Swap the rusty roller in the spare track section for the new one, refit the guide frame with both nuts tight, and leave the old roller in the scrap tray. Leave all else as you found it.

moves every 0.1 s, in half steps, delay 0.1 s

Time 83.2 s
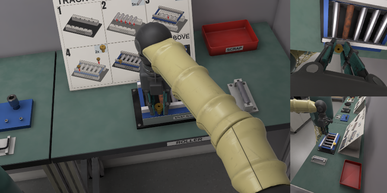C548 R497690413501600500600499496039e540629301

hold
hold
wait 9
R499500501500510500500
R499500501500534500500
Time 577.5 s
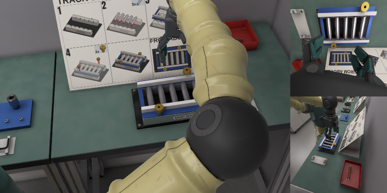C548 R513670441501600500401501515091e521603321

R469464468499480501500
R468464467500478500507
R465464464500478500500
R467464463499480501500
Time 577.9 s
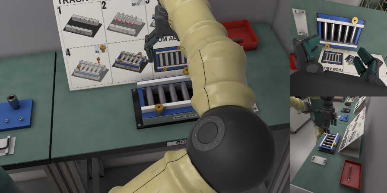C548 R506662434501600501400501499109e521600313

R472474471499484501503
R481482480499490501500
R490490490
R496496499500498500500
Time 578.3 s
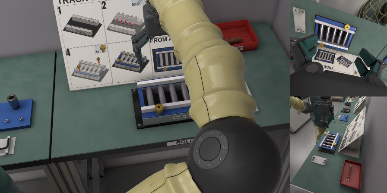C548 R501657428500600500401500489112e520598309

hold
hold
hold
hold
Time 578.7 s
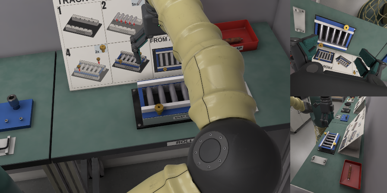C548 R500656428500600500401500488112e520598309

hold
R500500500
hold
hold
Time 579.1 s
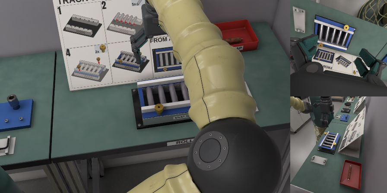C548 R500656428500600500401500488112e520598309

hold
hold
hold
hold
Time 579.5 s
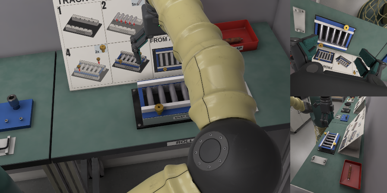C548 R500656428500600500401500488112e520598309

done
